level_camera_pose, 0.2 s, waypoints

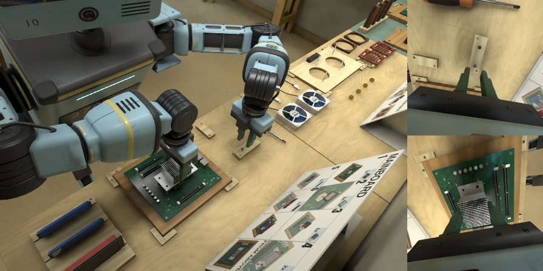R -23 641 448, 0 100 0, -68 0 74, 54. L 176 649 566, 0 100 0, 68 0 -74, 24. Base. Camera 721, 6 75 66, 100 -8 0
R494660362500600500432500574054 L544662391500600500568500426024 B500500500

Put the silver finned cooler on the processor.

R494661362500600500432500574044 L544662391500600500568500426034
